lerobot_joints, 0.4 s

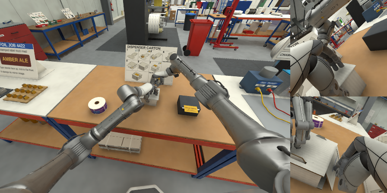R joints 65 28 -33 41 102 -79 -57, 773 -136 908, -17 31 -94, 29 92 25, 0, tips 22 47 87, 18 53 135, 7 47 80, -11 44 71. L joints 37 14 -43 105 25 -53 15, 648 -110 935, 29 -36 -89, -56 69 -47, 53, tips 11 -3 133, 25 -72 136, 7 -72 135, -10 -56 129. Torso joints 724. Base. Camera 139 -8 1426, 72 -7 -69, -9 -100 0
{"right_j1.pos": 65.3, "right_j2.pos": 27.6, "right_j3.pos": -33.0, "right_j4.pos": 41.3, "right_j5.pos": 102.4, "right_j6.pos": -78.9, "right_j7.pos": -57.2, "right_grip.pos": 0, "right_thumb_x.pos": 22.4, "right_thumb_y.pos": 47.4, "right_thumb_z.pos": 86.7, "right_index_x.pos": 18.4, "right_index_y.pos": 53.5, "right_index_z.pos": 135.0, "right_middle_x.pos": 6.8, "right_middle_y.pos": 46.9, "right_middle_z.pos": 80.4, "right_ring_x.pos": -10.8, "right_ring_y.pos": 43.5, "right_ring_z.pos": 71.3, "left_j1.pos": 37.2, "left_j2.pos": 13.8, "left_j3.pos": -42.7, "left_j4.pos": 105.0, "left_j5.pos": 24.6, "left_j6.pos": -53.4, "left_j7.pos": 15.2, "left_grip.pos": 51, "left_thumb_x.pos": 10.9, "left_thumb_y.pos": -3.2, "left_thumb_z.pos": 133.4, "left_index_x.pos": 25.0, "left_index_y.pos": -71.9, "left_index_z.pos": 135.6, "left_middle_x.pos": 6.7, "left_middle_y.pos": -72.3, "left_middle_z.pos": 135.2, "left_ring_x.pos": -10.2, "left_ring_y.pos": -56.2, "left_ring_z.pos": 128.7, "t1.pos": 723.5, "forward.pos": 0.0, "left.pos": 0.0, "turn_left.pos": 0.0}

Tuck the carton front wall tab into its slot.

{"right_j1.pos": 65.4, "right_j2.pos": 27.6, "right_j3.pos": -32.9, "right_j4.pos": 40.8, "right_j5.pos": 102.3, "right_j6.pos": -79.2, "right_j7.pos": -57.5, "right_grip.pos": 0, "right_thumb_x.pos": 22.5, "right_thumb_y.pos": 47.4, "right_thumb_z.pos": 86.5, "right_index_x.pos": 18.3, "right_index_y.pos": 57.1, "right_index_z.pos": 135.9, "right_middle_x.pos": 7.1, "right_middle_y.pos": 46.6, "right_middle_z.pos": 80.2, "right_ring_x.pos": -10.8, "right_ring_y.pos": 43.5, "right_ring_z.pos": 71.2, "left_j1.pos": 37.2, "left_j2.pos": 13.9, "left_j3.pos": -42.7, "left_j4.pos": 104.9, "left_j5.pos": 24.7, "left_j6.pos": -53.0, "left_j7.pos": 14.9, "left_grip.pos": 50, "left_thumb_x.pos": 12.9, "left_thumb_y.pos": -4.5, "left_thumb_z.pos": 133.6, "left_index_x.pos": 25.2, "left_index_y.pos": -71.6, "left_index_z.pos": 135.5, "left_middle_x.pos": 6.7, "left_middle_y.pos": -72.2, "left_middle_z.pos": 135.2, "left_ring_x.pos": -10.2, "left_ring_y.pos": -56.5, "left_ring_z.pos": 129.1, "t1.pos": 723.5, "forward.pos": 0.0, "left.pos": 0.0, "turn_left.pos": 0.0}
